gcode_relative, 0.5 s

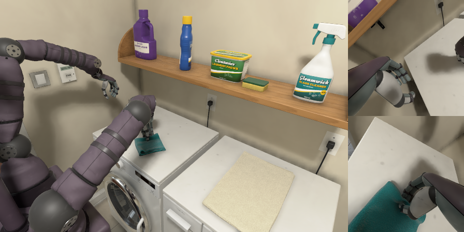R 637 103 21, -13 -31 -94, 38 86 -34, 7, tips 15 32 139, 21 55 140, 4 54 140, -13 49 136, -27 52 121. L 609 385 219, 0 0 -100, -100 0 0, 30, tips 15 -19 140, 21 -64 140, 4 -64 140, -12 -65 136, -27 -68 121. Camera 14 -646 721, 66 57 -49, 66 -75 1

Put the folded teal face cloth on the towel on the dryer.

T1 G91 G1 X0.3 Y-0.8 Z23.3 A2.0 B-0.6 C0.0 S0.0
T1 M100 (thumb) 0.0 -5.6 1.8
T1 M100 (index) 0.3 3.0 1.7
T1 M100 (middle) -0.5 2.4 1.4
T2 G91 G1 X0.4 Y0.0 Z-0.2 A0.0 B0.0 C0.0 S29.7
